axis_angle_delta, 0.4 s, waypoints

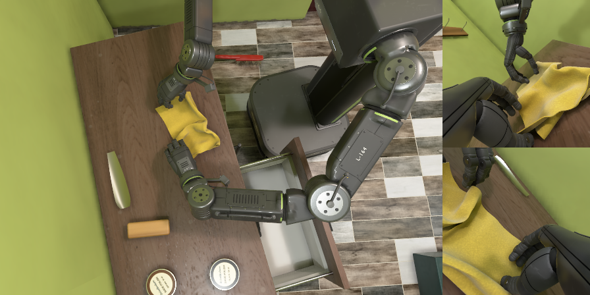R 562 24 813, 0 0 -100, 97 25 1, 22, tips 13 22 105, 18 57 106, 3 57 105, -10 57 102, -23 59 91. L 576 185 822, 9 -42 -90, -18 88 -43, 35, tips 13 -16 104, 18 -63 105, 4 -63 105, -10 -64 102, -23 -65 92. Camera 528 391 1719, -7 -21 -98, -96 27 1

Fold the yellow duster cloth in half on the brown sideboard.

right position: 0.0 -0.1 -0.4; rotation: -0.49 0.85 -0.18 0.3; gripper: 2.4; thumb: 0.0 0.0 0.1; index: -0.1 0.0 -0.1; middle: 0.0 0.1 0.1; ring: 0.0 0.0 0.0; little: 0.0 0.0 0.0
left position: -0.3 0.2 0.1; rotation: -0.71 0.24 0.66 0.8; gripper: 2.1; thumb: 0.1 -1.2 -0.2; index: 0.0 0.6 -0.1; middle: 0.0 0.4 -0.1; ring: 0.0 0.6 0.0; little: 0.0 0.5 0.0
